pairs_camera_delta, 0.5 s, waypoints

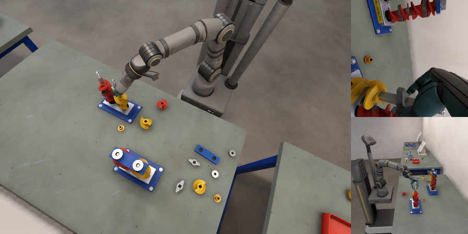R -239 -109 643, -62 6 78, -44 80 -41, 13, tips 12 20 104, 13 53 105, 6 38 53. Base. Camera 1502, 8 -42 -90

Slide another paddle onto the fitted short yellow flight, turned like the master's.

position x=-3 y=+20 z=+41 rotation rx=+0.0 ry=+0.1 rz=-0.1 grip=-13 thumb thumb_x=+1 thumb_y=+13 thumb_z=-3 index index_x=+2 index_y=-12 index_z=-4 | base forward=+0 left=+0 turn_left=+0.0
